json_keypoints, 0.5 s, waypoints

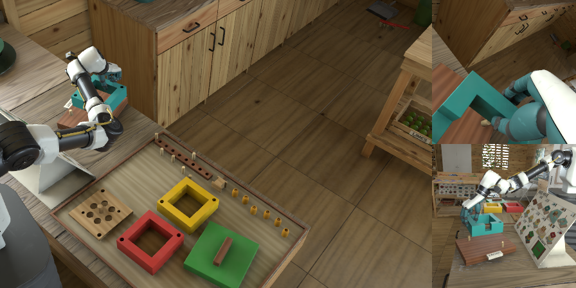R 429 -672 138, -3 0 -100, 52 -85 -2, 19, tips 18 39 125, 22 74 128, 3 72 129, -10 40 66, -21 39 60. Base. Camera -823 -21 1288, 48 -50 -72, -65 -76 10
{"arm": {"points": [432.6, -672.2, 257.6, 419.3, -655.1, 137.9, 439.7, -688.3, 137.3], "thumb": [18.1, 38.9, 124.9], "index": [22.3, 73.7, 128.2], "middle": [3.0, 72.2, 129.2], "ring": [-10.0, 40.2, 66.0], "little": [-21.1, 38.7, 59.8]}, "base": [0.0, 0.0, 0.000]}

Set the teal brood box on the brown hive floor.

{"arm": {"points": [431.9, -671.8, 259.2, 422.5, -660.6, 139.5, 435.1, -681.2, 139.0], "thumb": [18.5, 66.5, 112.4], "index": [21.7, 59.9, 125.9], "middle": [3.9, 58.2, 125.2], "ring": [-10.1, 40.0, 65.8], "little": [-21.2, 39.2, 59.6]}, "base": [-1.2, -6.9, 0.038]}
